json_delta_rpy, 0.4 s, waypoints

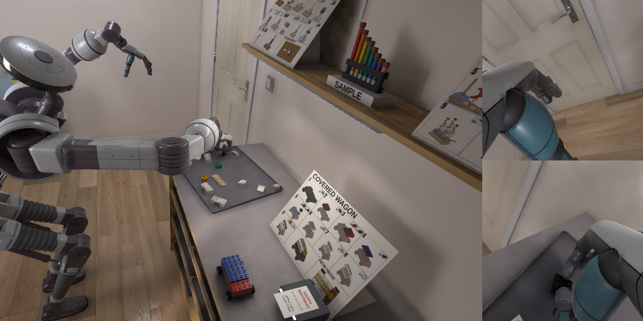R 929 -50 21, 5 1 -100, 96 29 5, 6, tips 24 38 133, 26 76 136, 9 55 83. L 600 481 329, 0 0 -100, -98 -18 0, 119, tips 21 14 152, 30 -130 154, 6 -130 154. Camera 269 -1279 866, 46 71 -53, 87 -47 11

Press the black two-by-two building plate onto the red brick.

{"right": {"position": {"x": -1.2, "y": -5.6, "z": 40.0}, "grip": 0.00, "thumb": {"thumb_x": 0.2, "thumb_y": 2.9, "thumb_z": -1.0}, "index": {"index_x": 0.3, "index_y": -3.0, "index_z": -1.2}, "middle": {"middle_x": 0.0, "middle_y": 0.0, "middle_z": 0.1}}, "left": {"position": {"x": -0.1, "y": 0.0, "z": 0.0}}}
